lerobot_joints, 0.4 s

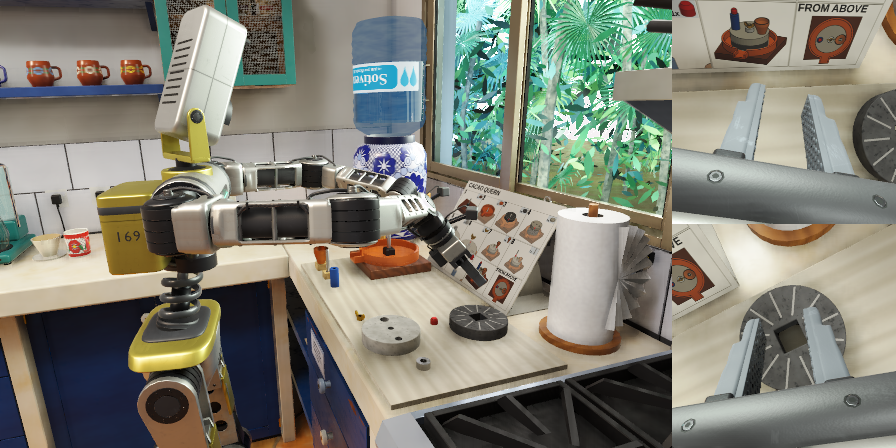R joints 92 17 -102 73 -124 64 74, 653 -87 140, 64 -8 -76, -12 -99 0, 31. L joints 88 22 -95 70 -121 56 53, 672 98 142, 64 -7 -77, -11 -99 0, 30. Torso joints 490. Base. Camera 223 -969 531, 13 96 -27, 99 -14 -4
{"right_j1.pos": 91.8, "right_j2.pos": 17.3, "right_j3.pos": -101.7, "right_j4.pos": 72.7, "right_j5.pos": -123.9, "right_j6.pos": 64.1, "right_j7.pos": 74.1, "right_grip.pos": 28, "left_j1.pos": 88.0, "left_j2.pos": 21.8, "left_j3.pos": -95.1, "left_j4.pos": 70.1, "left_j5.pos": -120.9, "left_j6.pos": 56.0, "left_j7.pos": 53.4, "left_grip.pos": 27, "t1.pos": 490.0, "forward.pos": 0.0, "left.pos": 0.0, "turn_left.pos": 0.0}

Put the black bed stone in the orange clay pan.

{"right_j1.pos": 89.4, "right_j2.pos": 24.8, "right_j3.pos": -102.1, "right_j4.pos": 73.7, "right_j5.pos": -123.1, "right_j6.pos": 54.7, "right_j7.pos": 63.5, "right_grip.pos": 28, "left_j1.pos": 86.0, "left_j2.pos": 14.5, "left_j3.pos": -96.6, "left_j4.pos": 67.5, "left_j5.pos": -127.3, "left_j6.pos": 60.6, "left_j7.pos": 66.1, "left_grip.pos": 27, "t1.pos": 490.0, "forward.pos": 0.0, "left.pos": 0.0, "turn_left.pos": 0.0}
